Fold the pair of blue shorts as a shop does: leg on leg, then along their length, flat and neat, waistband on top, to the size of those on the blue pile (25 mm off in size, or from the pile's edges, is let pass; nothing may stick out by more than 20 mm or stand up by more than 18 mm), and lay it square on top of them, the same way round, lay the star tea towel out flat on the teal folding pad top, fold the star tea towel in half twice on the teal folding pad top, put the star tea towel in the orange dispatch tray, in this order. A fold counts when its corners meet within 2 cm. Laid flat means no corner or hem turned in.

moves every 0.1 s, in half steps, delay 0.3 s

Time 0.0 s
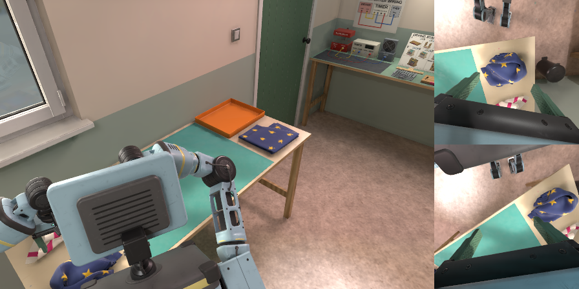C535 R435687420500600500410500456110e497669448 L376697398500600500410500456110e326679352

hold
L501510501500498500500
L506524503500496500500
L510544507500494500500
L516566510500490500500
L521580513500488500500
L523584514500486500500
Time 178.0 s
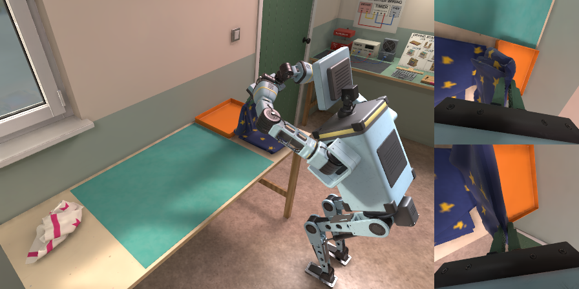C535 R575711681459583538440444557007e670685675 L542710646459583538439444556009e555681550

R527530479504500504500 L525532474504500504500
R527530479504500504500 L527532476504500504500
R528532477504500504500 L529530476504500504500
R528532474504500504500 L529530476504500504500
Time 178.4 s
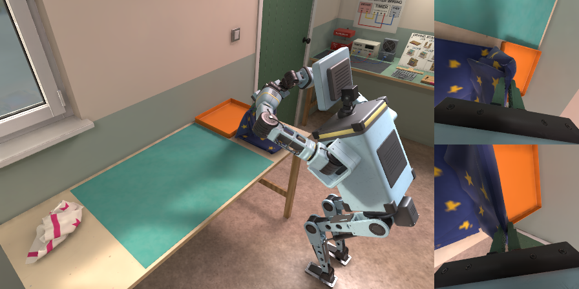C535 R580718675457580541442440555007e675687679 L547718641456580541441440554009e552682544

R525532474504500504500 L528530477503500506500e496502490
R525532474504500504500 L525532477503500506500
R527534476504500504500e513506507 L525530477504500504500
R527536473504500504500 L524530476504500504500
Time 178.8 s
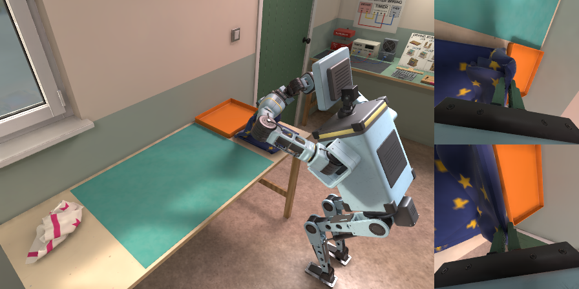C535 R586725670454577544444436553007e680690682 L553724636454577544444436552009e550684540

R527534473506500506500 L525530474504500504500
R527532473504500504500 L527532473504500504500
R527530473504500504500 L527530473504500504500
R525530471504500504500 L528530474504500504500
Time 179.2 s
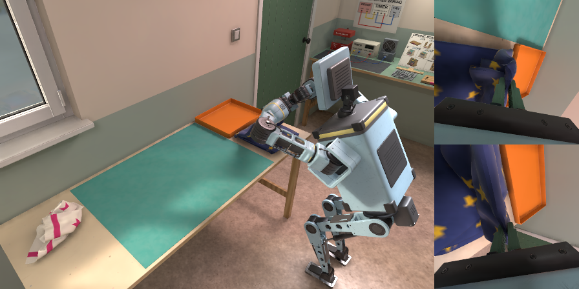C535 R592732665451574546446433551007e682692683 L559731631451574546446432550009e548686538

R524530473504500504500 L527532476504498504500e499506504
R524530473506500503500 L527532473503500506500
R525532474506500503500 L525530471503500506500
R525532477504500504500 L527532470504500504500
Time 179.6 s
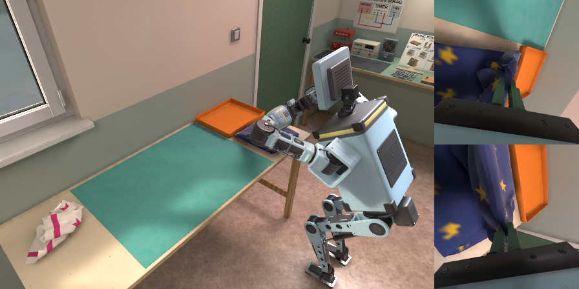C535 R598739659448571549449429549007e683695684 L565738625448571549448429548009e547688537

R527532479504500504500e494510500 L527534473504500504500
R528532477504500504500 L527532476504500504500e502512516
R522524480 L520524480
R514514486503500503500 L514512489503500503500
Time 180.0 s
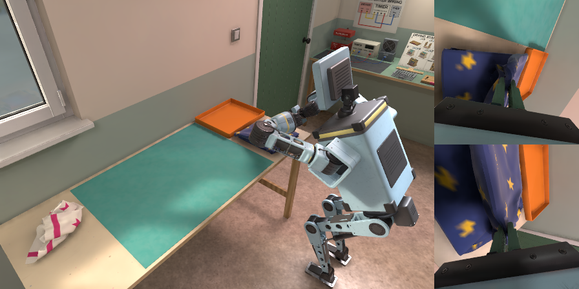C535 R603745654446567551451426546007e681698685 L570745619446567551451426546009e547691538

R507510493 L507510493
R501502496
hold
hold
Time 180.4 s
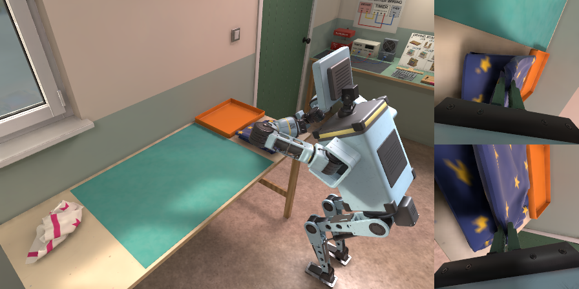C535 R608751650445565553453424544007e679700684 L575750615444564552453424544009e547693541

R501502501 L501502499
R504506501 L503504497
R508508497 L506508494
R510510493 L507512493
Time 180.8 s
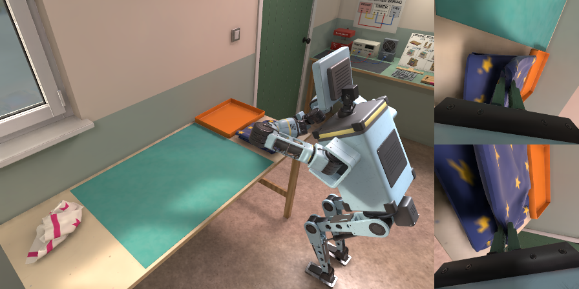C535 R608751649445564553453423544007e679700684 L575750615444564552453423544009e547693541

R510514493 L507514493
R511514494 L508516491
R513512496 L511516491
R511510494 L511514491
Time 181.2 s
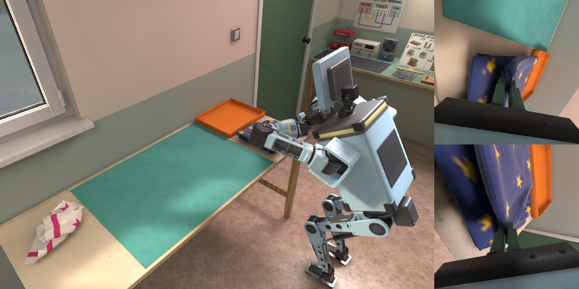C535 R609753648444564553453423544007e679701684 L576752614444564552453423544009e547694542

R510510493 L511512491
R510510493 L511512489
R508508494 L508508491
R507506496 L506506494
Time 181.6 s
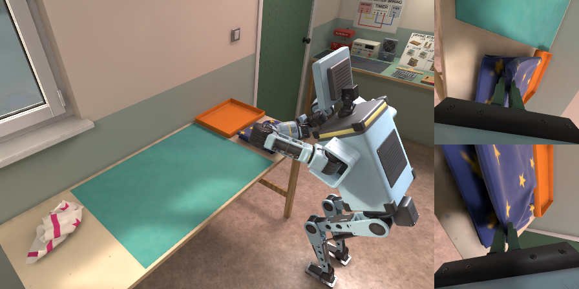C535 R612755647444564553453423544007e678703684 L579755612444564552453423544009e547696544

hold
hold
R500500500
hold
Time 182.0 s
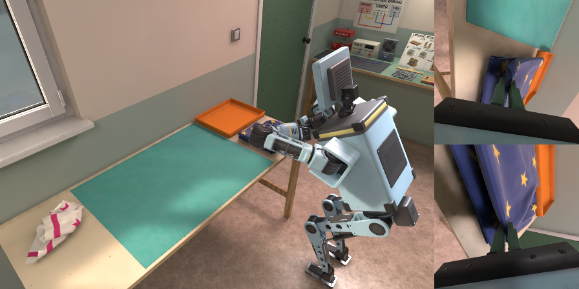C535 R613757646444564553453423544007e678704684 L580757611444564552453423544009e547698545

R500500500499500501509 L500500500499500499514
R499498501 L499496501499500499509
R497494503500498500516 L497494503500500500509
R496492504 L496492504
R496494501500500500509 L496492504500500500510
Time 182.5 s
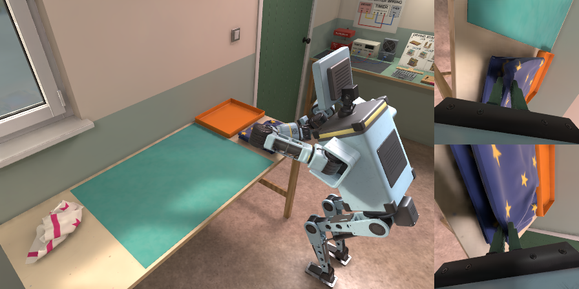C535 R613757646444564552453424544015e678705684 L580757611444565552453424544023e547698545

R496494501 L496492504
R496492504500500500509 L493494504500500500509
R496492507 L496494504
R494492506500500500507 L497492503500500500507
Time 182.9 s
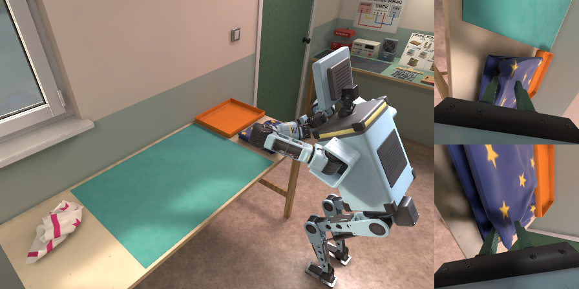C535 R612756647444564552453424544034e679704685 L579756612444565552453424544035e547697545

R497492503 L499494501499500499500
R501492499497500497500 L501496499497500497500
R510496490493500493500 L510496490494500494500e501486496
R517500486490500490503 L517496483490500490500
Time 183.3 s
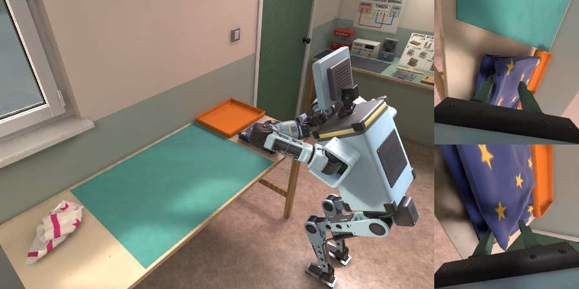C535 R611754648444564552453424544050e679703685 L578754612444565552453424544051e547696544

R521500481489500489500 L521496479487500487500
R522498480489500489500 L522498477487500487503
R522498480487500487500 L521498479489500489500
R522498480489498486500 L521496481489500489500
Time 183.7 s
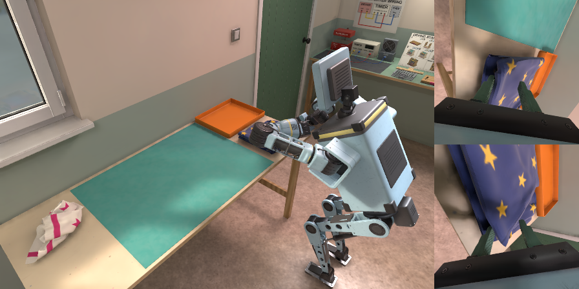C535 R614753646448570548449429548053e680702685 L581753610448571548449429548051e547694543

R520494483490496485500 L517492483487498487500
R517486489491492483505 L511486483487498485500
R513476493494484480500e521470501 L503476486487500485500
R508468497496478479497 L497468489486500486504
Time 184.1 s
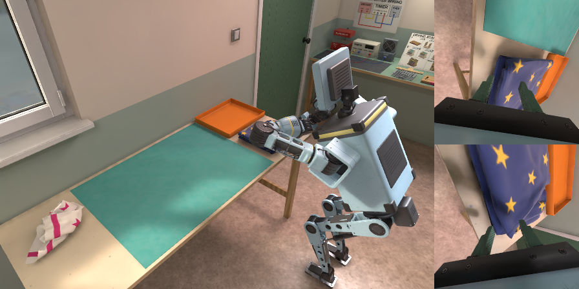C535 R619753641454579542442438553053e681701685 L586753605455579542443439554054e547693542

R508464500496476476500 L496464490486500486500e498478473
R507462501496476476500 L494462492486500486500
R507462504497474477500 L491464492489500486497
R506464508497474477500 L489468492489500486500
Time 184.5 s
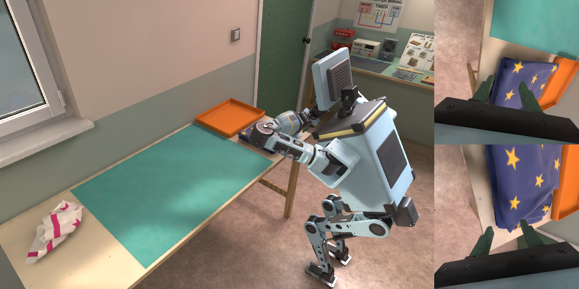C535 R621747640462586533427450547055e685696685 L586747602464587533436451559058e547690537

R496470518498472482500 L477474497490500490500
R488480527498470484500 L468482505493500493500
R486484531498468487500 L463486506494500494500
R486486531498468487500 L463486506494500494500
